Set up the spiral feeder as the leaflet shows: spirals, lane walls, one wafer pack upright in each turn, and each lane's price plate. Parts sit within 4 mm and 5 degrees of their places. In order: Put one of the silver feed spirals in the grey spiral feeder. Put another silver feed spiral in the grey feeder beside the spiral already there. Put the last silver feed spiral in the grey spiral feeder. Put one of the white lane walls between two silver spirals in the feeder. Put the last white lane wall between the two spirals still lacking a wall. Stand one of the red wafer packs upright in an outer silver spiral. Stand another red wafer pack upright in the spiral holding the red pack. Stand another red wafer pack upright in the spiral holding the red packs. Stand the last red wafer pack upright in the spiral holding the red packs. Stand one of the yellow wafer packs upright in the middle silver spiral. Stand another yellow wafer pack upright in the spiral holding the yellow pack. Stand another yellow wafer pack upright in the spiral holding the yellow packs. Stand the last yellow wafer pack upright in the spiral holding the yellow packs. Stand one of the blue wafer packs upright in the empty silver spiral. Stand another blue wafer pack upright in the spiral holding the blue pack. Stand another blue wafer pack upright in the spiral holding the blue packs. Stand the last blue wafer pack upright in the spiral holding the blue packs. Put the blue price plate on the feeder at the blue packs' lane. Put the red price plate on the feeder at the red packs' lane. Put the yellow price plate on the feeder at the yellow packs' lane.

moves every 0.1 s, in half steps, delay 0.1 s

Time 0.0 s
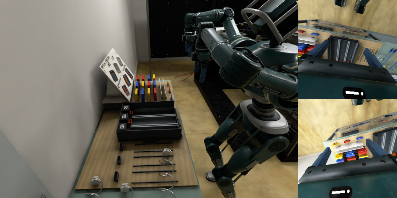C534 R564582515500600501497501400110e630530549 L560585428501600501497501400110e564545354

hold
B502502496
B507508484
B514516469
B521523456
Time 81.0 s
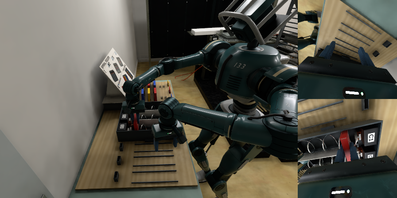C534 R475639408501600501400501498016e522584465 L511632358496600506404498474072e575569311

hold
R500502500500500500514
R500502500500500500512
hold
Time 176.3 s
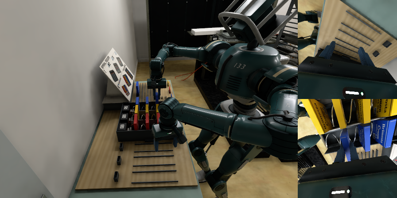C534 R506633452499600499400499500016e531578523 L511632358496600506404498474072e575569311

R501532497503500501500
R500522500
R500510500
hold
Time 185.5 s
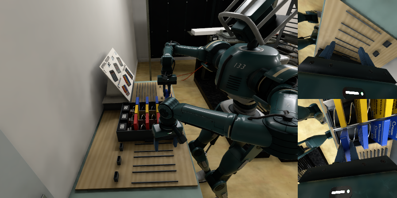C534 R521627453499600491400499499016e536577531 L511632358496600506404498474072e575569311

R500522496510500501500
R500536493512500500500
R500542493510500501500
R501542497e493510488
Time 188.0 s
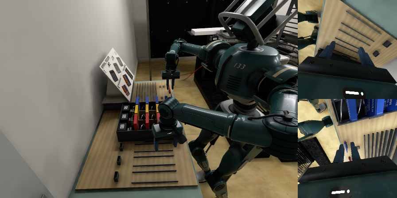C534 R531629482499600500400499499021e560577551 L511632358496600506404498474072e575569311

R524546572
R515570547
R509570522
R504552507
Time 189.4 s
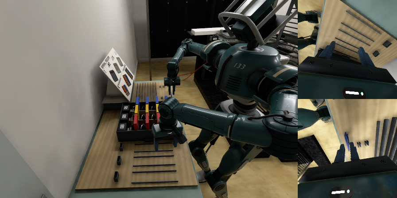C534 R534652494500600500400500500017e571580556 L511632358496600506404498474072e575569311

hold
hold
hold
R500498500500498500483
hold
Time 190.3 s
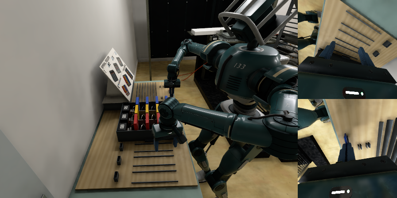C534 R534654494499600500400499500003e571580556 L511632358496600506404498474072e575569311

R500490500
R501472497
R510458482501500497500
R528452454500500493500
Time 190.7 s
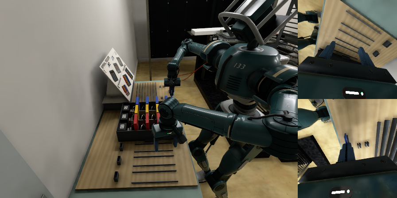C534 R536647491500600500400500500003e571579556 L511632358496600506404498474072e575569311

R532452428500500493500e436498477
R523458412e411494459
R510468404e394496441
R504484398e389508421
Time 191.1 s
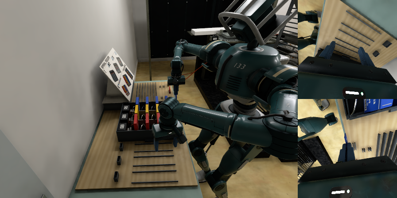C534 R540639474503600500400503500003e553579547 L511632358496600506404498474072e575569311

R498498400500500500500e396508414
R495510406502500503500
R491516425507500507500
R486524452513500513500
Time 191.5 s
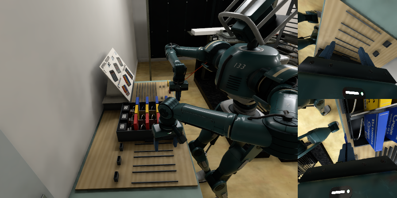C534 R540641455500600504400500500003e533581527 L511633358496600506404498474072e575569311

R482524476513500513500
R487520491
R494512499504500502500
R498506501
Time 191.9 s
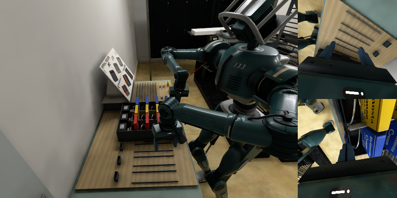C534 R537645452494599510400494500003e529583519 L511632358496600506404498474072e575569311

hold
R500500500
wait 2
R499500498
R499500498498500501500
R497502499
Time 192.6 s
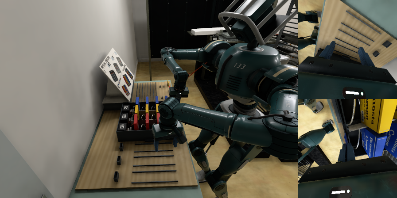C534 R537645451494599510400494500003e529583519 L511633358496600506404498474072e575569311

R497506499
R500510500
R500510500
R499508498
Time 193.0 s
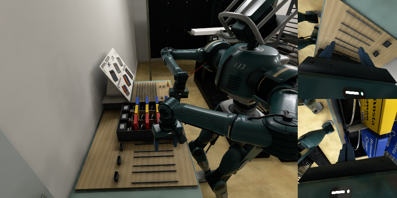C534 R536647451494599510400494500003e529584519 L511632358496600506404498474072e575569311

R498506497
R498504497496500500500
R497504499491498501500
R498504501487498501500
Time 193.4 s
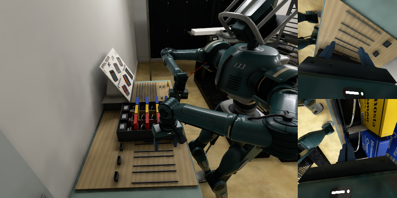C534 R536648451493600507400493499003e530585521 L511632358496600506404498474072e575569311

R499506503486500500500
R499508503488500500500
R498510501
R500510500
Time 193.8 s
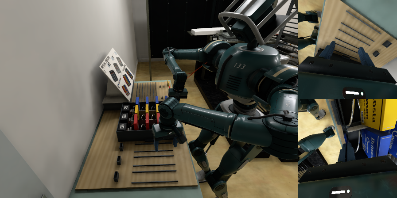C534 R536650452493600500400493499003e533586526 L511632358496600506404498474072e575569311

R500510500
R500512500
R500512500
R502510499
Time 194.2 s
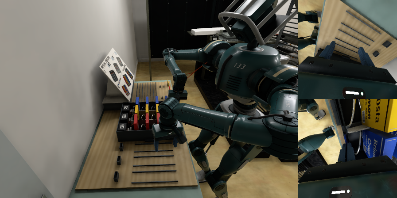C534 R536652452493600500400493499003e533587526 L511632358496600506404498474072e575569311

R502508499
R500506500
hold
hold
R500500500
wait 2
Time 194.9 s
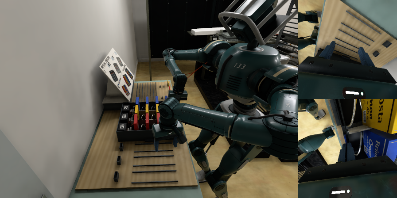C534 R536653452493600500400493499003e533587525 L511633358496600506404498474072e575569311

hold
R500500500500500500514
R500500500500500500507
hold
hold
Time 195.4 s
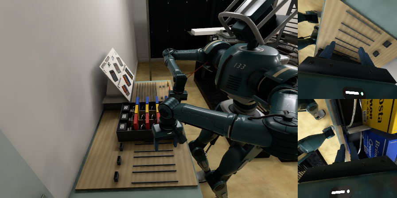C534 R536653452493600500400493499010e533587525 L511632358496600506404498474072e575569311

R500494500
R500476500
R502452503499500498500
R500426512
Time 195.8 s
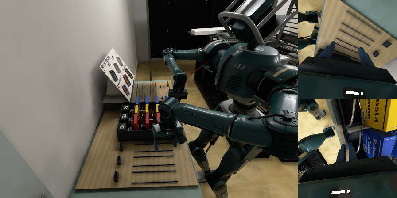C534 R536647452493600500400493499010e533585526 L511632358496600506404498474072e575569311

R499424532
R499452567
R499482595501500497505
R499496607
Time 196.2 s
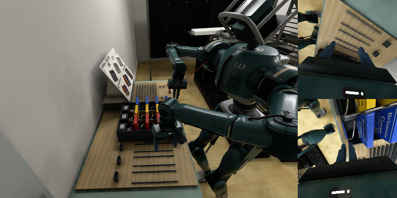C534 R536636468495600499400495499015e544579540 L511632358496600506404498474072e575569311

R499500607501500497500
R500500609501500494500
R497500608
R497502608
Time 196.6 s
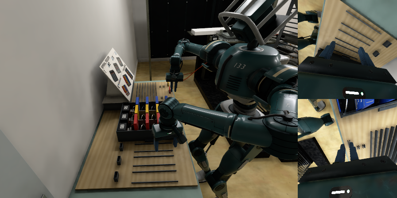C534 R535636488497600499400497499015e570578556 L511632358496600506404498474072e575569311

R497502608501500497504
R497500608
R499506607502500496500e585498510
R499518600e567502505
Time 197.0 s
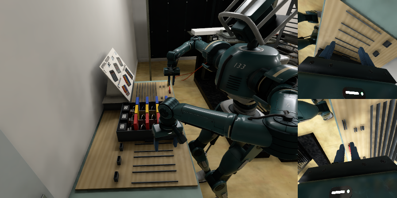C534 R535637512499600499400499500019e592576561 L511633358496600506404498474072e575569311

R498530584501500497500e546502502
R500540549
R502538518502500499503
R500522504
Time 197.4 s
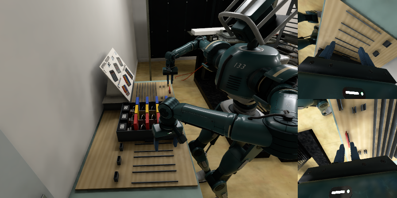C534 R535645523501600499400501500022e598576561 L511632358496600506404498474072e575569311

R500506500501500502495
hold
hold
hold
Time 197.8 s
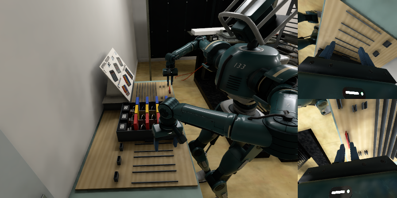C534 R535645523500600500400500500017e598576561 L511633358496600506404498474072e575569311

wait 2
R498518501
R498536501500502500500
R500542500
R500536500
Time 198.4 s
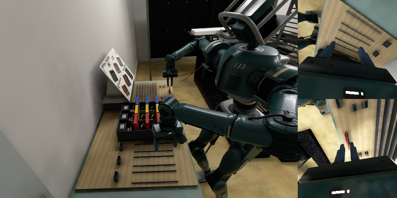C534 R535650524500600500400500500017e596575561 L511632358496600506404498474072e575569311

R500522500
hold
hold
hold
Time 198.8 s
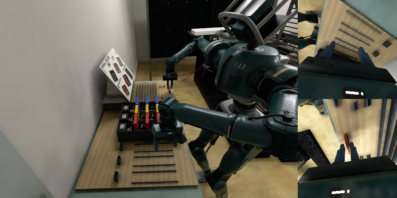C534 R535654524500600500400500500017e595575561 L511632358496600506404498474072e575569311

R500498500500500500483
hold
hold
hold
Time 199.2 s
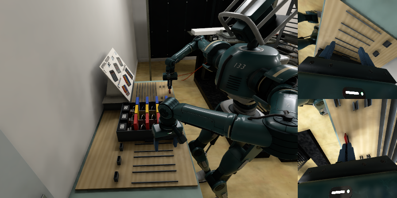C534 R535654524500600500400500500003e595575561 L511632358496600506404498474072e575569311

hold
hold
R500490500
R501472497
R511456479501500497500
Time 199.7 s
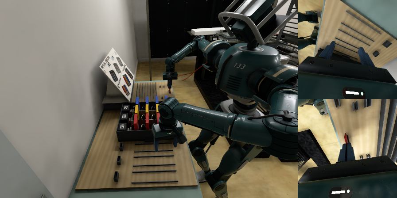C534 R535651523500600500400500500003e596575561 L511632358496600506404498474072e575569311

R527452450501500494500
R531460421501498494500
R519472403
R507482394499500498500
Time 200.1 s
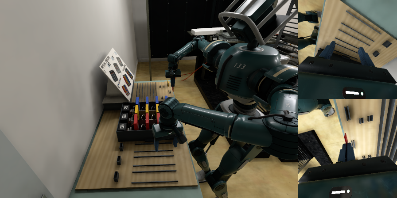C534 R540643508503600501400503500003e590576561 L512632358496600506404498474072e575569311

R500488391
R499488390
R500488391e373510457
R499490390e372502444
